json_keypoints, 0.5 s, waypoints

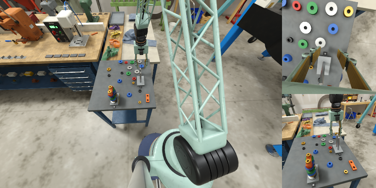R 793 164 111, -1 -2 -100, 0 -100 2, 72. Camera 48 207 793, 51 -3 -86, -5 -100 0
{"arm": {"points": [794.7, 166.7, 231.4, 793.3, 210.2, 110.5, 792.9, 118.5, 112.3]}}

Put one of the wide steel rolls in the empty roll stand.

{"arm": {"points": [811.6, 211.5, 191.4, 811.6, 257.3, 71.4, 811.6, 165.6, 71.4]}}
